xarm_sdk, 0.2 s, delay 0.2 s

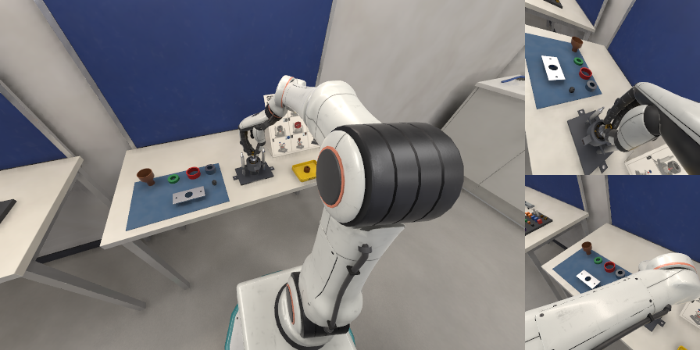R 600 28 131, 0 0 -100, 75 67 0, 7, tips 22 50 176, 34 78 178, 9 78 178, -15 61 79, -31 59 72. Camera 19 136 592, 68 -17 -72, -25 -97 0
arm.set_servo_cartesian([600.1, 28.1, 131.3, -179.8, -0.1, 131.7])
arm.set_gripper_position(43)
arm.move_thumb(21.9, 50.0, 176.2)
arm.move_index(33.5, 78.3, 177.9)
arm.move_middle(8.7, 78.2, 178.5)
arm.move_ring(-14.5, 60.9, 79.3)
arm.move_little(-31.0, 59.1, 72.0)

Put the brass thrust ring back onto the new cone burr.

arm.set_servo_cartesian([600.1, 28.6, 129.3, -179.8, -0.1, 131.7])
arm.set_gripper_position(0)
arm.move_thumb(23.0, 62.2, 172.4)
arm.move_index(32.8, 73.0, 176.0)
arm.move_middle(8.4, 72.1, 175.9)
arm.move_ring(-14.9, 61.4, 79.0)
arm.move_little(-30.4, 59.0, 72.0)
